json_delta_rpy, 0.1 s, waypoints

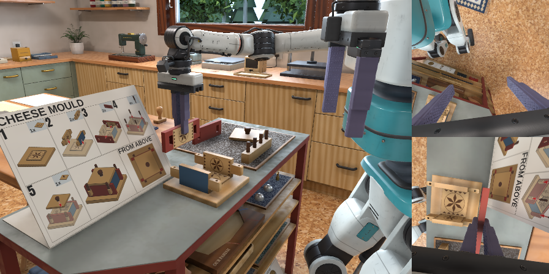R 590 -94 150, -1 -1 -100, 87 -50 -1, 13. L 262 271 305, 0 0 -100, 0 100 0, 128. Base. Camera 446 824 462, 7 -94 -34, -100 -8 0

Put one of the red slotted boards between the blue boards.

{"right": {"position": {"x": 2.9, "y": 11.6, "z": -40.5}, "rotation": {"roll": 0.3, "pitch": -0.7, "yaw": 1.5}, "grip": 0.00}, "left": {"position": {"x": 0.0, "y": -0.1, "z": 0.0}, "rotation": {"roll": -0.1, "pitch": 0.0, "yaw": 0.0}}, "base": {"forward": -0.5, "left": -0.1, "turn_left": 0.0}}
